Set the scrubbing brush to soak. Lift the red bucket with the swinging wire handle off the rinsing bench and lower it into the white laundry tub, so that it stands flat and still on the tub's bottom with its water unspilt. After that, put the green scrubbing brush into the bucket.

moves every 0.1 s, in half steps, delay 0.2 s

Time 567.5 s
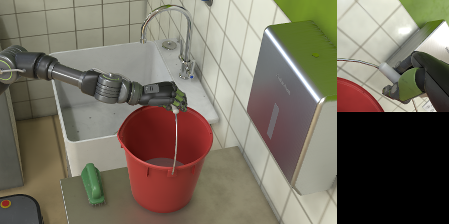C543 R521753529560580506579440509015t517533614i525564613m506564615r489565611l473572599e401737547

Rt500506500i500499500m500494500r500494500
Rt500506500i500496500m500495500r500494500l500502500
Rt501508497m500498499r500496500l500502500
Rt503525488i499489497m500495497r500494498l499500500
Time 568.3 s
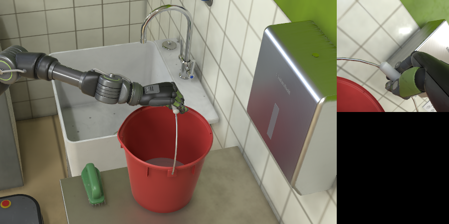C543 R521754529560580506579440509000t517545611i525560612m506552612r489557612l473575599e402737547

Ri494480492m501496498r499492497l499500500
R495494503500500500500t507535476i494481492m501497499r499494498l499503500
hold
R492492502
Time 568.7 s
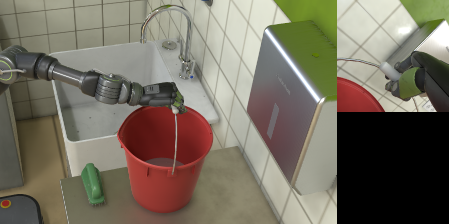C543 R521754529560580507579440508000t516542611i528559612m505550611r489554611l472573599e401737547

R487492501
R483488501i497484493l500499500
R478480499
R476470500
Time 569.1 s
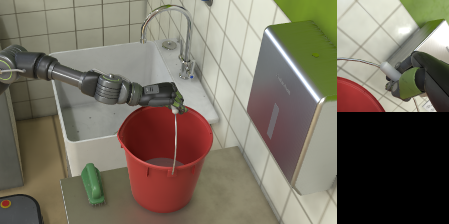C543 R521754529560580507579440508000t516542611i525558611m506551612r488555611l472576599e401736547

R479456503
R483444506
R485436505
R488442503t508536477i498486495m500497499r500494497
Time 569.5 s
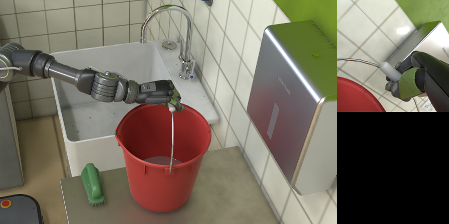C543 R518750528560580507579439508000t516542611i525557611m506551611r488554611l472575599e399735548

R490456502
R490474502
R490482502i498481492r500497499
hold
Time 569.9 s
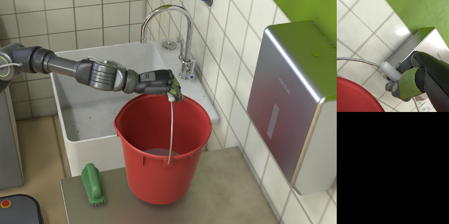C543 R518742528560580507579440508000t516542611i524560612m506551612r488553610l472575599e400736549

hold
Ri496485494m499497498r500495498
hold
R491488504499500503500
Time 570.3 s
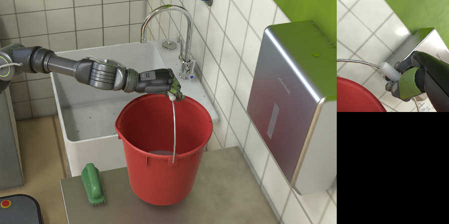C543 R518741528560580507579440508000t516542611i527556611m507551612r489555611l472575599e400736549

R489488505i495482493
R488488508499498503500
R488488512498496501500
R486488517498492501500
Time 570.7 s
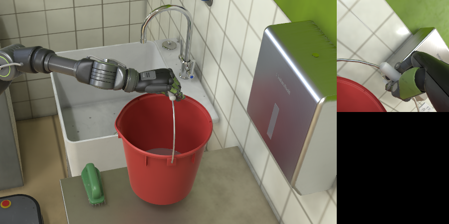C543 R518741528559580507580440508000t516542611i527559612m506550611r489554610l472575599e400736549

R485488525498488501500
R484488532500484500500
R481488540500480500500
R478490548501476502500t509536477i496481492m500498499e493496485
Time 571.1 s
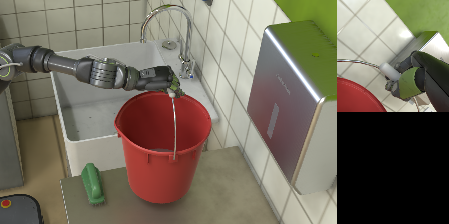C543 R517741532559580510579440514000t516542611i527559612m506550611r489554610l472575599e400736549

R475490556499472503500e493498485
R472488564499468503500e496502491
R470488573501466502500
R465488582501464502500
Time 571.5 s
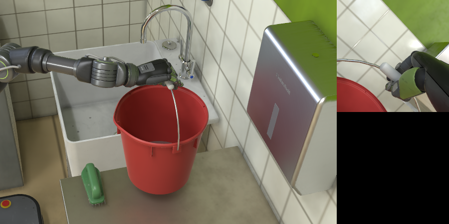C543 R515741541556580520575440527000t516542611i523559612m506550611r489553610l472575599e398734547

R462488588500462500500
R459488592500460500500
R458488595501460502500
R454492596499462503500
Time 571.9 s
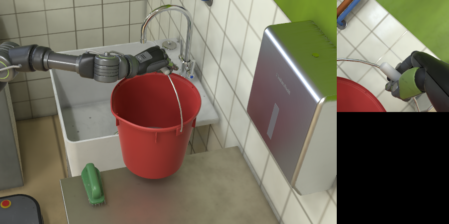C543 R509741558550580534566440545000t516542611i523559612m506550611r489552610l472575599e398734547

R451492598498462501500
R445490600498462501500e498498510
R443488599501464502500e499500512
R443486595501464502500e500502515
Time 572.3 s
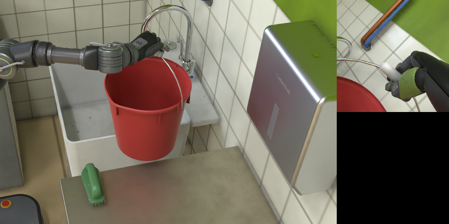C543 R501741579538580546551440561000t516542611i522559612m506550611r489552610l472575599e398734550

R441488596498464501500e501502522
R438490595498466501500e499500522
R434492595498466501500
R430490592500466500500
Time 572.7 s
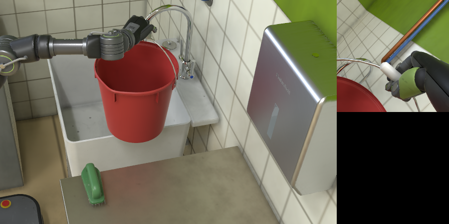C543 R490741599525580555534440572000t516542611i522559612m506550611r489552610l472575599e397733553

R428494591500468500500
R430498586498470501500
R432502578498472501500m500499499r500498499
R439510568498476501500
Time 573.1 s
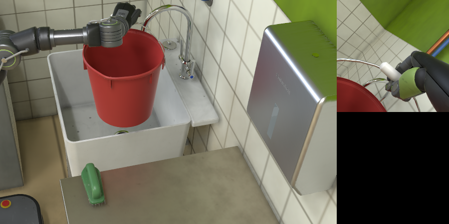C543 R477741618512580559517439578000t516542611i522559612m506550611r489552610l472575599e395733558

R444522559500478500500
R450534550500482500500m500495497
R458544542498484501500
R464554532497488499500e498500505
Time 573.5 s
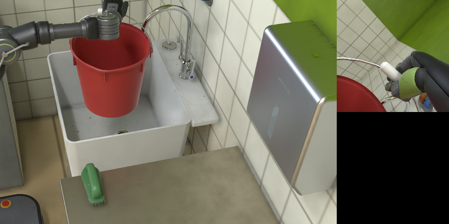C543 R465746632502579561504439579000t516542611i522559612m506551611r489553610l472575599e393732563

R472564524497490499500
R480576514t508536478r500498499
R485586507498496501500
R492594502
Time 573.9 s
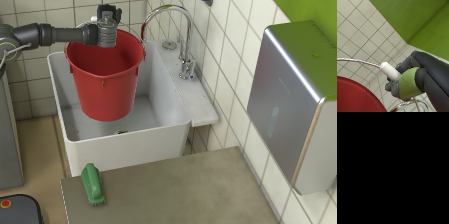C543 R459760639497580561498439580000t516541611i523559612m507550611r489553609l472575599e393732565

R495600498
R495600498
R495600498
R494600496
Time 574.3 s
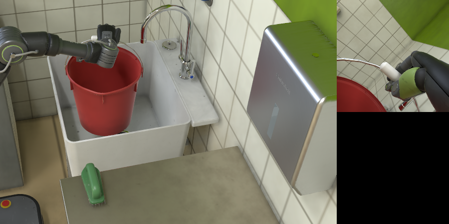C543 R458782640496579561497439579000t516541612i523559612m507550611r489553609l472575599e396735566

R494600496r500499500e542536500
R494598496
R495590498499500498500
R495582498
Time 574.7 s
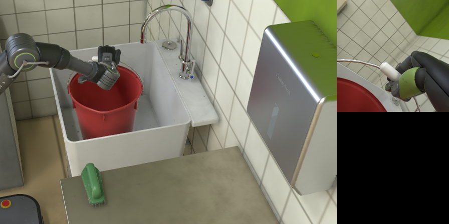C543 R458804639495579561497439579000t516541612i523559612m507550611r489553610l472575599e404741567

R495576498
R495568498
R495560498
R495550498
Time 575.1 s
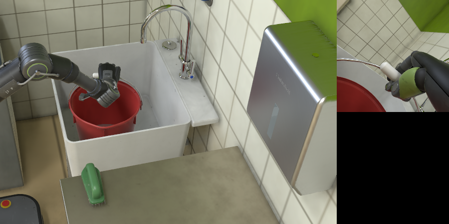C543 R458823639496579561497439579000t516541612i523559612m507550611r489553610l472575599e412750568

R495538498
R495528498
R497518497t507536478r500497499
R497510497
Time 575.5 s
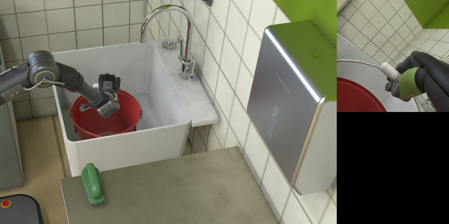C543 R458835639496579561497439579000t516541612i523559612m507550611r489553610l472575599e417758569

R494508496
R495510498
hold
hold
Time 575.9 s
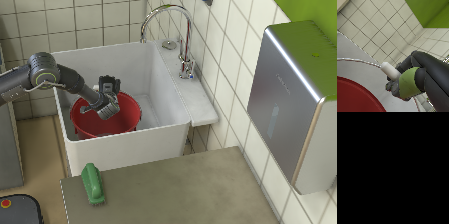C543 R458836639496579561497439579000t515542611i522559612m507550611r489553610l472575599e418760569

R496518500497500497500t504522490i500488496m499497499r500498499
Rt501504499i500498500m500499500r500499500
R495516498t500499500i500501500m500501500r500501500l500501500
R496516495t500499500m500501500r500502500l500502500
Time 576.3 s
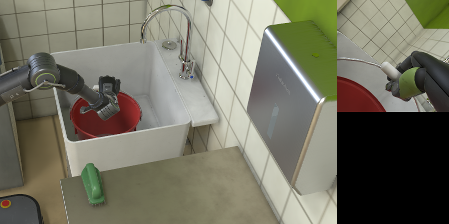C543 R458836639497579561496439579000t515542611i522560612m507551611r489554610l472575599e418761569

R497508488t499500500i499500500m500500499r500501500l500501500
R497500475496500500500t499497500i500504501m501504500r500504500l500502500
R497498460494500501500t499496500i500506501m501508501r500506501l500503499
R498500444493500499500t500488501i501512502m501513502r500512501l500506499
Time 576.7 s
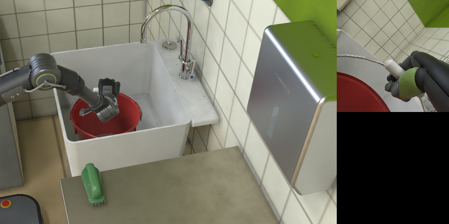C543 R458839638497580560496440580000t516541612i522558611m507551611r489555610l472576599e418761569

R501504431491500500500t500493501i502506501m500511502r500509501l500505499
R502508424489498501500t501490501i501511501m500512502r500509500l500506498
R500514420489498501500t500496501i501505501m500507502l500505499e503492468
R501518418491500500500t500491501i501510501m499510501r500509500l500507498e506498466
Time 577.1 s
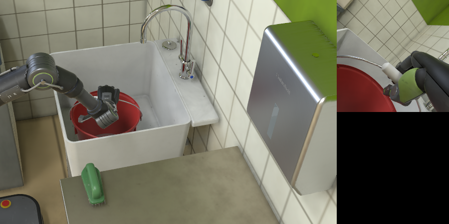C543 R458839625497583555496445583016t516532612i523565613m508564613r489566611l472581598e417758566

R503514417493500499500t500496500i501505500m499505500r500505500l499505498
R504500419t500492500i501508500m499508500r500508500l499507497
R502478424t500488500i500511500m499511500r500511500l499509496
R502452428498500501500t500484500i500516499m500516500r500516500l499510495
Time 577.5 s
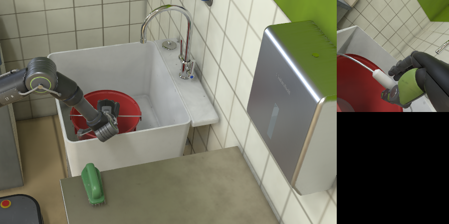C543 R460843608498586551496449586032t516524613i524573614m507573614r489574611l472586596e418757560

R501432431t500488500m500513500
R499420436500502500500t500495500
R501418440500506500500l500499501
R505428445498512501500l501498502
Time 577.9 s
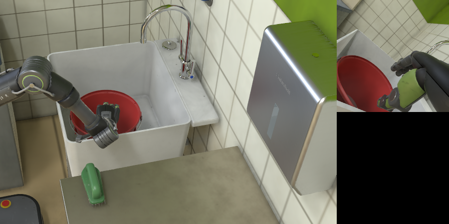C543 R460833593498586550496450586062t516510613i525588613m507589614r489589611l471596591e416752554

R511438448498520501500l501497502
R514450454500528500500
R516458459500534500500l500498501
R515466466500532500500l500498501
